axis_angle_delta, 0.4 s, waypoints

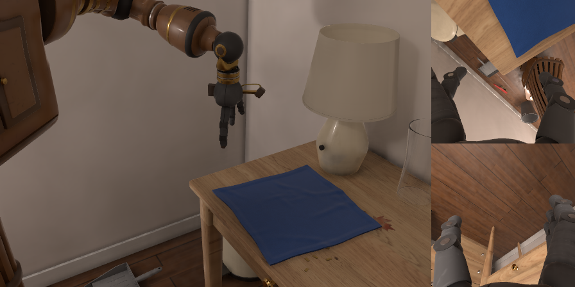R 579 -237 77, 0 0 -100, 0 100 0, 126, tips 0 -75 145, 23 74 147, 0 74 147, -23 74 147. L 400 511 177, 0 0 -100, 6 -100 0, 112, tips 0 66 146, 23 -103 129, 0 -64 147, -23 -103 129. Camera 651 -502 722, -24 84 -49, 96 27 -1

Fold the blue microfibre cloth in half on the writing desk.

right position: 0.0 0.0 0.0
left position: -0.1 -2.5 -2.3; rotation: -0.01 0.00 1.00 14.3; gripper: 8.6; thumb: 0.0 -1.1 0.0; index: 0.0 0.0 0.0; middle: 0.0 1.8 0.0; ring: 0.0 0.0 0.0
